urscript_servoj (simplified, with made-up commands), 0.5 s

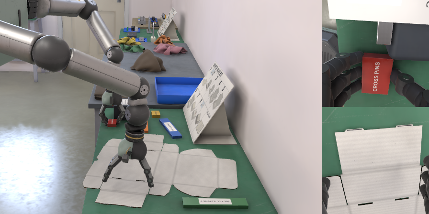R joints 83 19 -115 59 -67 11 -47, 600 -194 63, -10 -1 -99, -99 0 10, 126, tips 0 -75 145, 23 74 147, 0 74 147, -23 74 147. L joints 81 64 -122 105 -52 -13 -43, 402 382 21, 0 0 -100, 99 17 0, 34, tips 0 28 144, 23 -24 146, 0 -24 146, -23 -24 147. Torso joints 797. Base. Camera 831 -1364 758, -11 93 -35, 99 13 4
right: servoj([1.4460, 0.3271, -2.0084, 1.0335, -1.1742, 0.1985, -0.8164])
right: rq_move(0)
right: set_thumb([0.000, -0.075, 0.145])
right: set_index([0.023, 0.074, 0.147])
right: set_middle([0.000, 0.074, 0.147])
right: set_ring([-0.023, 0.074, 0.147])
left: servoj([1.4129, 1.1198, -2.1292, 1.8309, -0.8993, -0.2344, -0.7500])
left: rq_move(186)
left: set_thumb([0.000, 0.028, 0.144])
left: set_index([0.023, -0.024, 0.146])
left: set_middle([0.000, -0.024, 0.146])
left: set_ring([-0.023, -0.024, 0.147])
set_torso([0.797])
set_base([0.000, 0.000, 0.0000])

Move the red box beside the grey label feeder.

right: servoj([1.4464, 0.3265, -2.0080, 1.0341, -1.1747, 0.1979, -0.8151])
left: servoj([1.4101, 1.1196, -2.1302, 1.8288, -0.8953, -0.2365, -0.7517])
left: rq_move(181)
left: set_thumb([0.000, 0.029, 0.144])
left: set_index([0.023, -0.025, 0.147])
left: set_middle([0.000, -0.025, 0.147])
left: set_ring([-0.023, -0.025, 0.147])
set_base([0.000, 0.000, -0.0004])
